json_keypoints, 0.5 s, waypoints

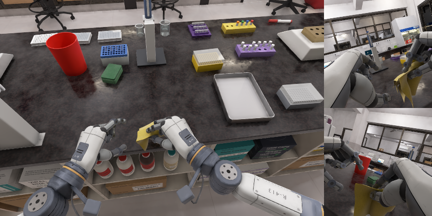R 368 -10 118, 49 62 -62, 68 17 71, 0, tips 15 34 125, 17 50 125, 6 45 62, -10 43 56, -22 42 51. L 367 69 121, 52 -58 -63, -72 10 -69, 38, tips 15 -11 125, 15 -84 126, 6 -43 74, -10 -40 66, -22 -39 60. Camera 114 -10 564, 60 -8 -80, -13 -99 0
{"right": {"points": [309.5, -84.5, 192.3, 361.0, -12.2, 110.9, 374.7, -8.7, 125.1], "thumb": [14.5, 33.5, 125.5], "index": [16.8, 50.4, 125.3], "middle": [6.3, 44.9, 62.5], "ring": [-9.8, 42.9, 56.1], "little": [-21.9, 41.6, 51.2]}, "left": {"points": [305.4, 139.5, 195.7, 346.4, 72.3, 100.6, 388.2, 66.3, 140.6], "thumb": [15.0, -10.5, 124.6], "index": [14.9, -83.8, 125.7], "middle": [6.0, -43.5, 73.9], "ring": [-9.7, -40.3, 65.8], "little": [-21.6, -38.7, 59.7]}}

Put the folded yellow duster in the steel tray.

{"right": {"points": [304.1, -197.2, 197.8, 355.7, -124.2, 117.1, 369.4, -120.9, 131.3], "thumb": [16.7, 53.7, 118.8], "index": [20.1, 34.5, 118.4], "middle": [6.3, 45.0, 62.9], "ring": [-9.9, 43.1, 56.0], "little": [-21.5, 41.6, 51.1]}, "left": {"points": [351.9, 187.1, 223.8, 387.2, 117.9, 123.5, 451.0, 124.2, 175.5], "thumb": [15.0, 6.4, 124.3], "index": [14.9, -99.8, 125.7], "middle": [6.0, -43.5, 73.6], "ring": [-9.7, -40.3, 65.9], "little": [-21.4, -38.6, 59.6]}}
